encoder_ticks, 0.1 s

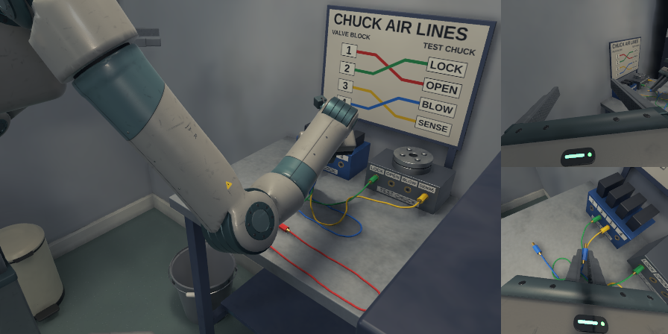R joints 16 27 -8 93 52 -77 -38, 644 -276 91, 39 44 -81, 74 -67 -1, 14. L joints -4 26 20 123 -102 50 -38, 589 321 365, 84 -54 -7, -54 -84 -2, 128. Torso joints 902. Base. Camera -135 -795 629, 62 61 -50, 69 -72 -2
2236,2352,1955,3111,2635,1170,1614,14,2008,2346,2274,3452,889,2615,1620,128,902,0,0,2048

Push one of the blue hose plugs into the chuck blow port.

2212,2363,2005,3115,2578,1199,1710,0,2008,2346,2273,3452,888,2615,1620,128,902,0,0,2048
